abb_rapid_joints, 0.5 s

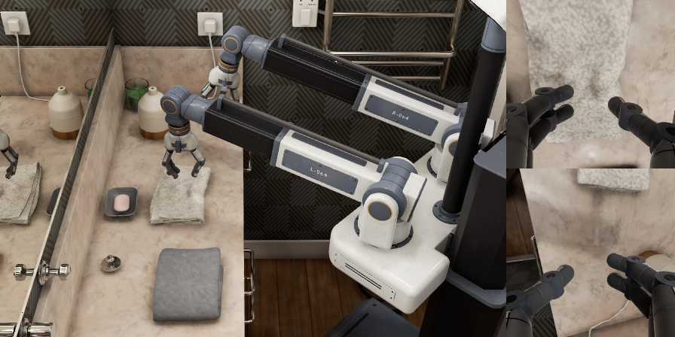R joints -24 103 257 3 -89 -21, 702 135 173, 19 14 -97, 68 69 24, 34, tips 0 -26 146, 12 25 147, -12 25 147. L joints 18 97 183 1 -100 19, 611 350 97, -3 -3 -100, -80 -60 4, 35, tips 0 27 145, 12 -25 147, -12 -25 147. Torso joints 615. Camera -540 1280 1308, 53 -56 -63, -72 -70 1
T_ROB_R: MoveAbsJ [-24.1,102.5,257.4,2.9,-89.0,-20.8], vmax, fine, tool0;
T_ROB_R: g_MoveTo 33.9;
T_ROB_R: Set_thumb [0.0,-26.0,145.7];
T_ROB_R: Set_index [11.5,24.9,146.7];
T_ROB_R: Set_middle [-11.5,25.0,146.6];
T_ROB_L: MoveAbsJ [18.1,97.4,182.7,0.9,-99.7,19.0], vmax, fine, tool0;
T_ROB_L: g_MoveTo 35.2;
T_ROB_L: Set_thumb [0.0,26.9,145.4];
T_ROB_L: Set_index [11.5,-25.4,146.6];
T_ROB_L: Set_middle [-11.5,-25.4,146.6];
Set_torso [615.2];

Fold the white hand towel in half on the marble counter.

T_ROB_R: g_MoveTo 34.2;
T_ROB_R: Set_thumb [0.0,-26.4,146.0];
T_ROB_R: Set_index [11.5,25.2,146.8];
T_ROB_R: Set_middle [-11.5,24.7,146.7];
T_ROB_L: MoveAbsJ [17.7,98.6,177.9,-0.3,-98.7,17.8], vmax, fine, tool0;
T_ROB_L: g_MoveTo 35.1;
T_ROB_L: Set_thumb [0.0,27.4,145.2];
T_ROB_L: Set_index [11.5,-26.0,146.5];
T_ROB_L: Set_middle [-11.5,-26.0,146.5];
